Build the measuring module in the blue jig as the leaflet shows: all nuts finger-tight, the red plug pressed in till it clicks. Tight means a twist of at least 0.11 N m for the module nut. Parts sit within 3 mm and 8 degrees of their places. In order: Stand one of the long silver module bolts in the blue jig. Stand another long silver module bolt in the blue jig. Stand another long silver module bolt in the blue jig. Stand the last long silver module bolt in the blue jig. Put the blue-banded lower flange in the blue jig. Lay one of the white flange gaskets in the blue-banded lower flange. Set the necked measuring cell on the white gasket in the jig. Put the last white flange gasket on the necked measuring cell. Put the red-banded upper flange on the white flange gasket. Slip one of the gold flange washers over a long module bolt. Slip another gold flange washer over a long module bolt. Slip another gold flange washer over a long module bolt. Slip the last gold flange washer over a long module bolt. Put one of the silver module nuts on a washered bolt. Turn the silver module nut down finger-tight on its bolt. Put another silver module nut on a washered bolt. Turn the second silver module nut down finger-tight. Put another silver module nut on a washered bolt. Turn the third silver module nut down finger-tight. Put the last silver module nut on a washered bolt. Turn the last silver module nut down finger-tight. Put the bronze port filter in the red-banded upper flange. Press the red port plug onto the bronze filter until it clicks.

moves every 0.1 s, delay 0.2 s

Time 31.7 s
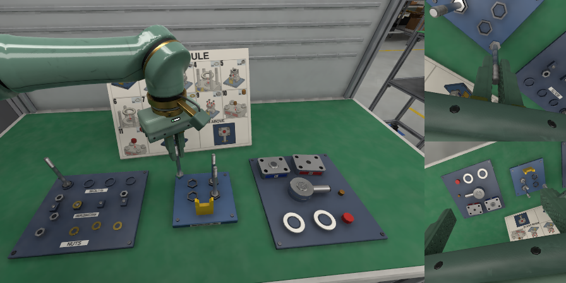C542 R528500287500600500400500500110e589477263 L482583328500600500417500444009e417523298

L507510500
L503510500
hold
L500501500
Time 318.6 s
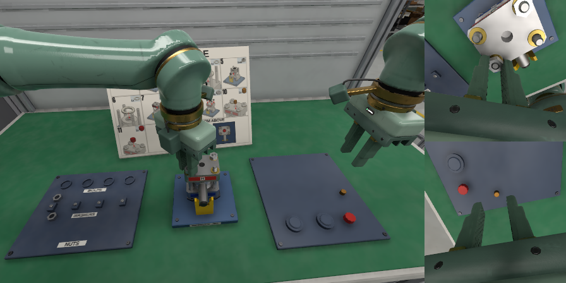C542 R574575322500600500492500600030e624523269 L488581318498600500570501429016e419519299

L500499500500540500500
L500499500500540500500
L500499499500540500500
L499499499500540500500
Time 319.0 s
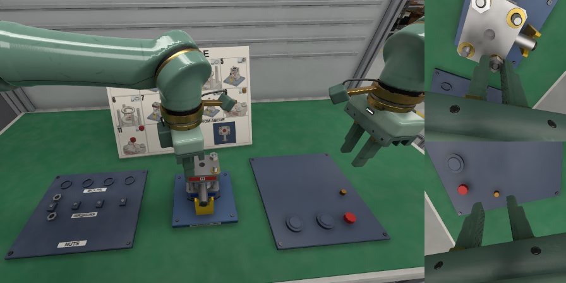C542 R574575322500600500492500600030e624523269 L488581318499600501518502402016e419517299

L499499500500540500500
L500499500500539500500
L500499499500539500500
L500499499500540500500
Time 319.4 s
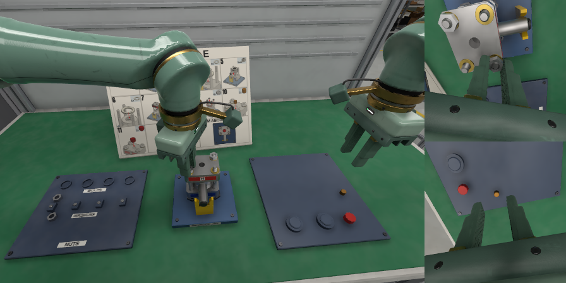C542 R574575322500600500492500600030e624523269 L487582318500600502459502409016e419515298

L500499499500540500500
L500499499500540501500
L500499500500540501500
L500499500500540500500
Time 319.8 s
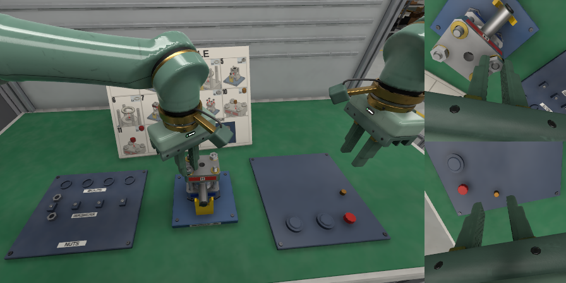C542 R574575322500600500492500600030e624523269 L487582318501600502415502447016e419514297

L500499499500540500500
L500499499500540500500
L500499499500532500500
L499499499500517500500
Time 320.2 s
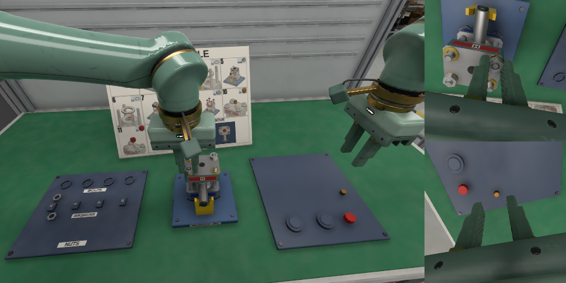C542 R574575322500600500492500600030e624523269 L488582319502600501400502504016e419513297

hold
hold
L500499499500500500515
L500499499500500500510
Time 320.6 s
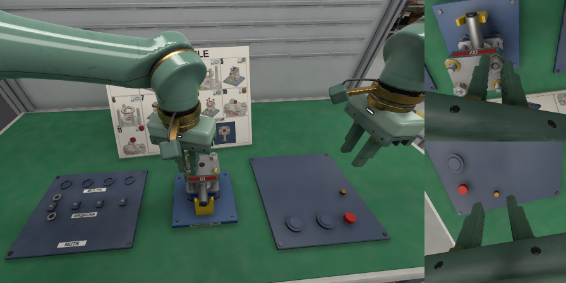C542 R574575322500600500492500600030e624523269 L488582319502600501404502527016e419512297

hold
hold
L500500500
hold
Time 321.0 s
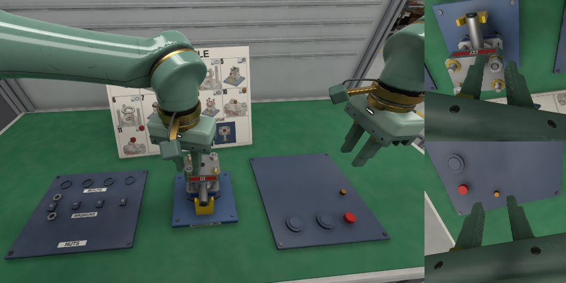C542 R574575322500600500492500600030e624523269 L488581319502600501404502527026e419512297

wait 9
L499500499
L499500499499500501500
hold
L500499499
hold
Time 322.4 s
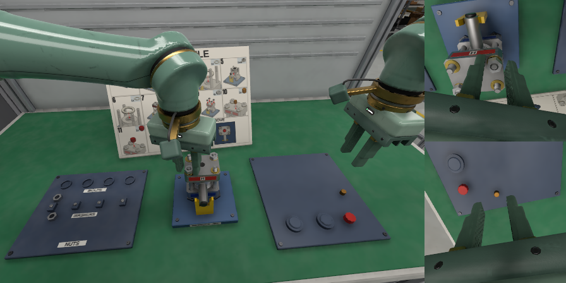C542 R574575322500600500492500600030e624523269 L487582319502600500404501527026e419512297

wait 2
L500500500500493501500
L500500500499481501500
L501499499500472500500
L501499499500469500500
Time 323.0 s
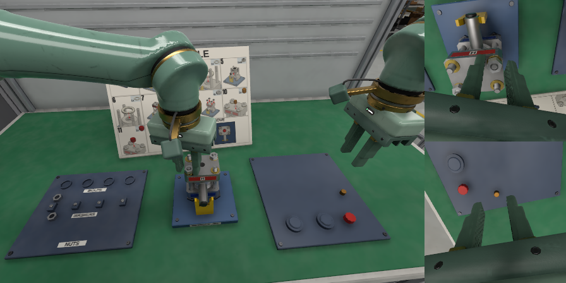C542 R574575322500600500492500600030e624523269 L487582318501600500403501523026e420512297

L500500500500469500500
L500500500500469500500
L500499499500469500500
L500499499500469500500
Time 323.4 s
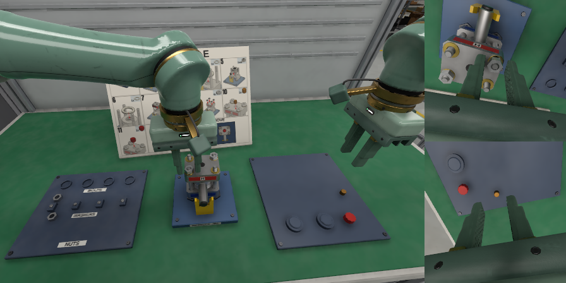C542 R574575322500600500492500600030e624523269 L488582318501600500402501479026e420513298

L500500499500469499500
L500500499501469499500
L499500500500470500500
L500499500500470500500
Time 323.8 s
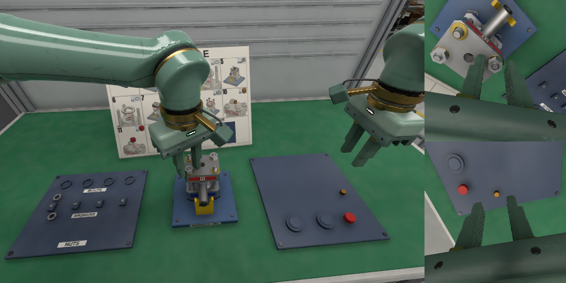C542 R574575322500600500492500600030e624523269 L488582318501600500422501437026e419514298

L500499499500469500500
L500499499500469500500
L500499499500469500500
L500500500500469500500
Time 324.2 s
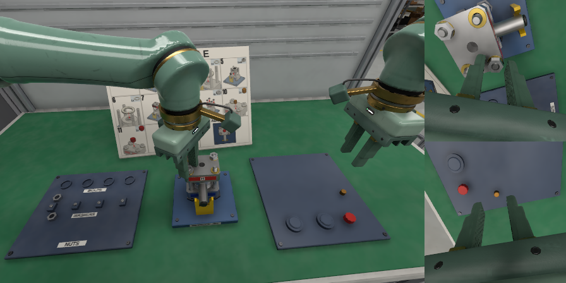C542 R574575322500600500492500600030e624523269 L488582318501600501458501409026e419515298

L499500500500469500500
L499500499500469500500
L500499499500469500500
L500499500500469500500
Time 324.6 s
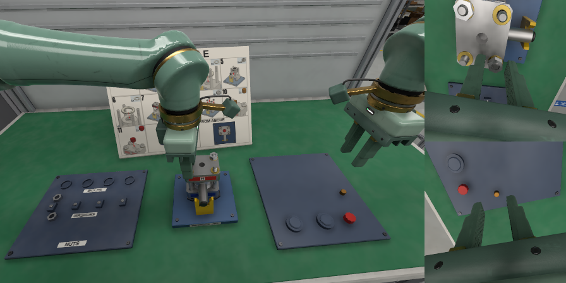C542 R574575322500600500492500600030e624523269 L488582318500600501504501400026e419517298

L500500500500469500500
L500500499500469500500
L500500499500469500500
L500499499500469500500
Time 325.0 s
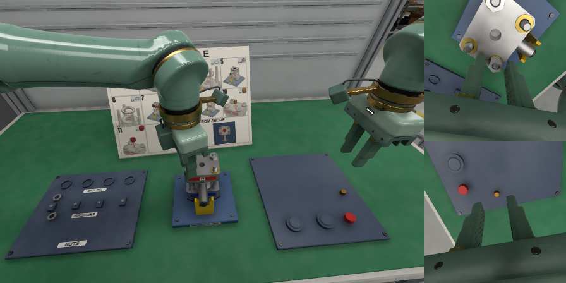C542 R574575322500600500492500600030e624523269 L488582318500600501548501412026e418518299

L501499500500470500500
L501500500500470500500
L500500499500469501500
L499499499500476501500
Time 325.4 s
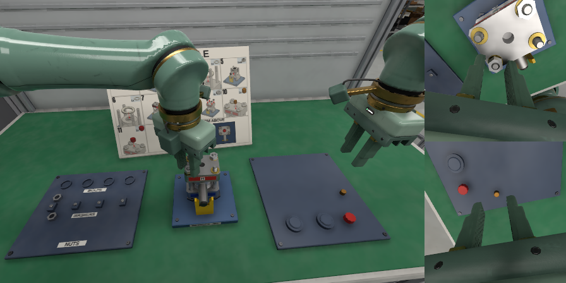C542 R574575322500600500492500600030e624523269 L488582318500600500582500443026e418520299

L500499499500488500500
hold
hold
hold
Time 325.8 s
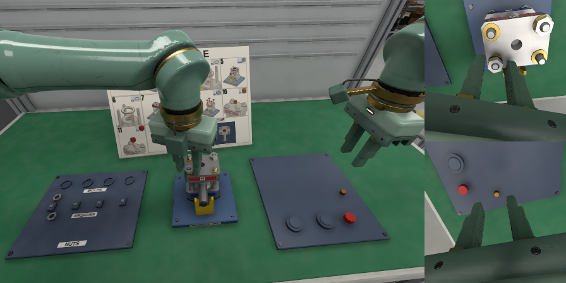C542 R574575322500600500492500600030e624523269 L488582318499600500596501474026e418521299

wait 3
L500500500500500500495
hold
L500500499500500500495
hold
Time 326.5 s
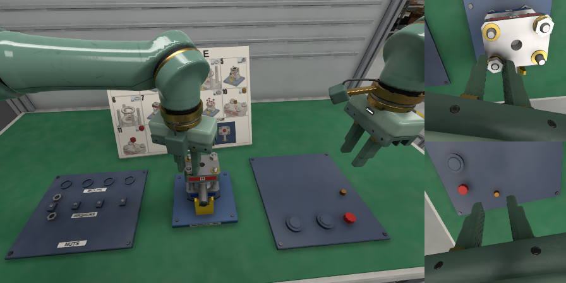C542 R574575322500600500492500600030e624523269 L489582318499600500597501474021e418521299

L500499499501500500495
hold
L500499499500500500495
L500499499500500500504
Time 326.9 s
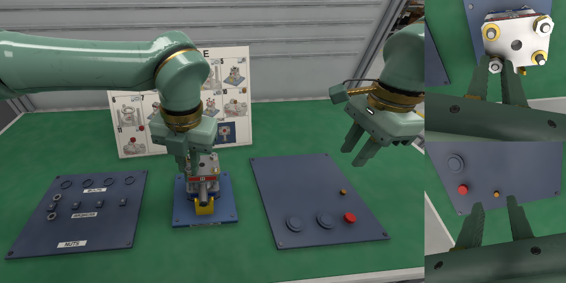C542 R574575322500600500492500600030e624523269 L489582318499600501596501474016e418521299

hold
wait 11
L500499499500509500500
L500499499500525500500
L500499499500536500500
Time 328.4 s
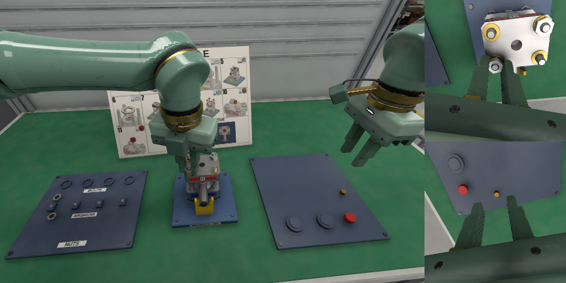C542 R574575322500600500492500600030e624523269 L489582318499600501596501472016e418521299

L500499499500540500500
L499499499500540500500
L499499499500540500500
L500499499500540500500
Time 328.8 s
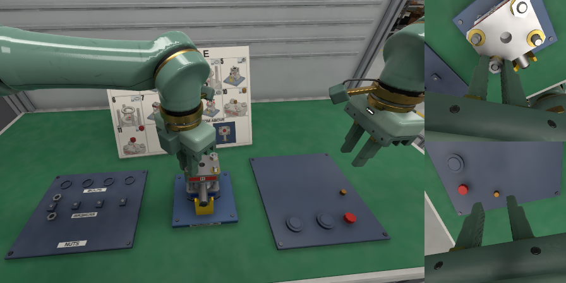C542 R574575322500600500492500600030e624523269 L488582318500600501569501428016e419519299

L500499499500540500500
L499499499500540500500
L499499499500540500500
L500499499500540500500
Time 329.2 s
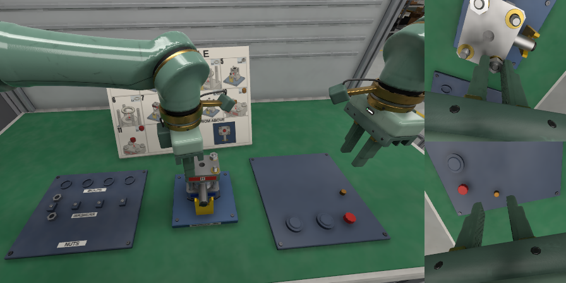C542 R574575322500600500492500600030e624523269 L488582318500600501516501401016e419517298

L500499500500540500500
L500499500500540500500
L499499500500540500500
L499499499500540500500
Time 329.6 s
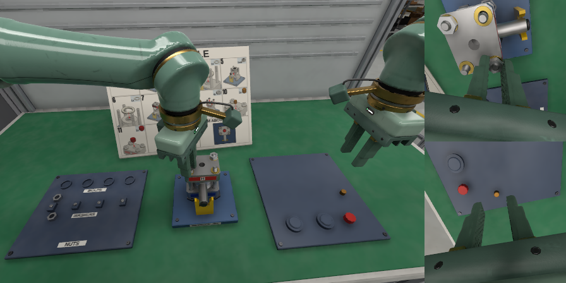C542 R574575322500600500492500600030e624523269 L488582318501600501458501409016e419515298

L500499499500539500500
L500499500500539500500
L500499500500540500500
L500499499500540500500
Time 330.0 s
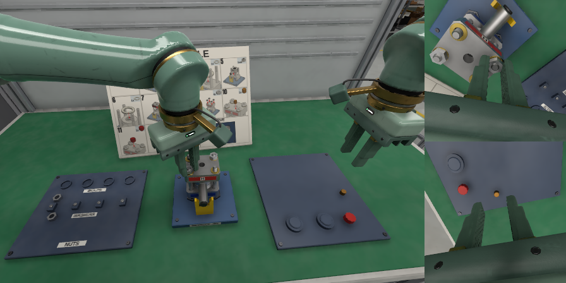C542 R574575322500600500492500600030e624523269 L488582318501600500414501449016e419514298

L500499499501540500500
L499499500501540500500
L499499500500531500500
L500499500500515500500
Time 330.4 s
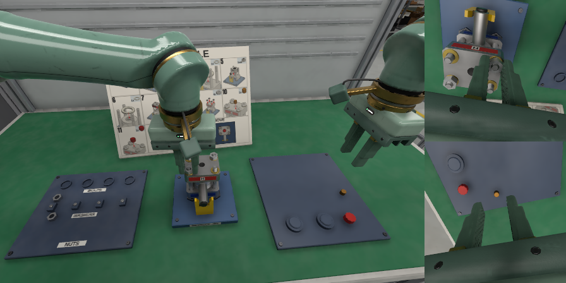C542 R574575322500600500492500600030e624523269 L488582318501600500400501506016e420513297

hold
hold
L500499499500500500515
L500499499500500500510
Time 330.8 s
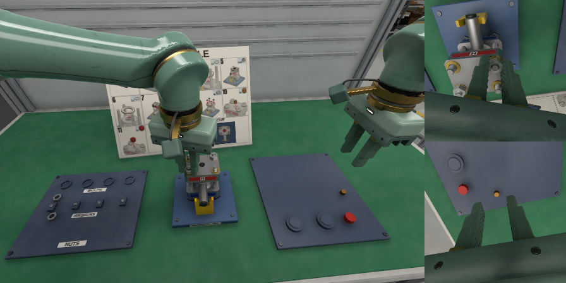C542 R574575322500600500492500600030e624523269 L488582318501600499404501527016e420512297

hold
hold
hold
L500500500
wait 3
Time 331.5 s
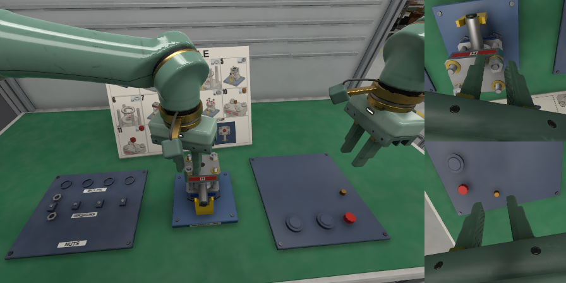C542 R574575322500600500492500600030e624523269 L488582318501600499404501527026e420512297

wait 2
L500500499500493500500
L500500499500481500500
L499499499500472500500
L499499500500469500500
L500499500500469500500
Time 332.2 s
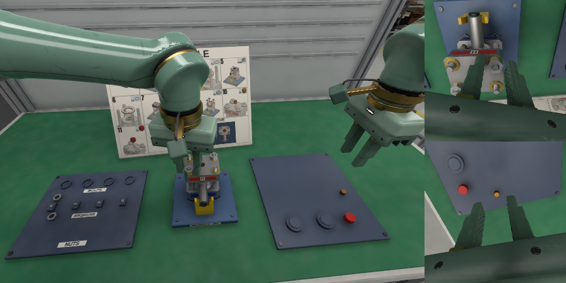C542 R574575322500600500492500600030e624523269 L488582318501600499401501514026e420513297

L501500500500469500500
L501500499500469500500
L500499499500469500500
L499499499500469500500
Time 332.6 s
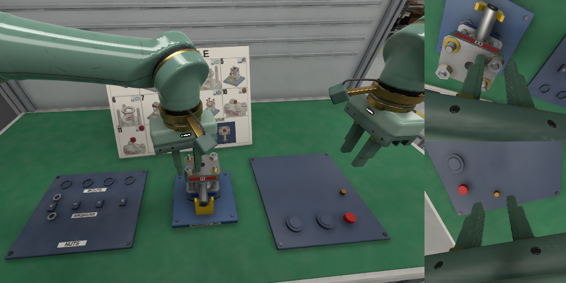C542 R574575322500600500492500600030e624523269 L488582318501600500405501468026e420513298

L499500499500469500500
L500500500501470500500
L500499500501469500500
L500499499500469500500
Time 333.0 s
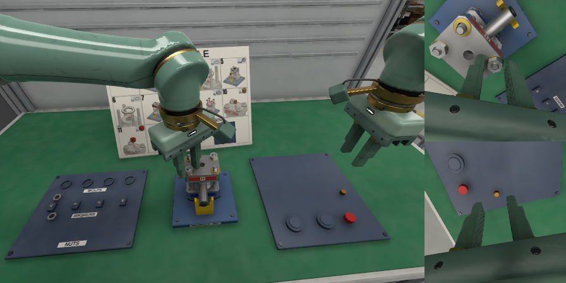C542 R574575322500600500492500600030e624523269 L487582318501600500430501429026e419515298

L500500499500469500500
L500500500500469500500
L500499500500469500500
L500499499500469500500
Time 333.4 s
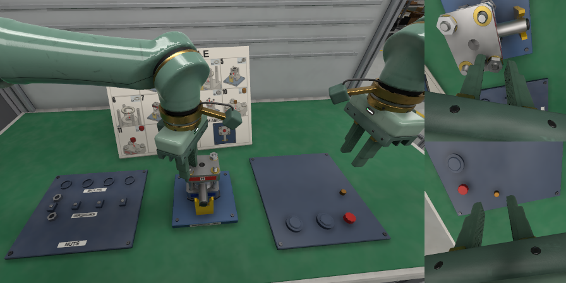C542 R574575322500600500492500600030e624523269 L488582318500600501469501405026e419516298

L500500499500469500500
L500500499500469500500
L500499500500469500500
L500499500501470500500
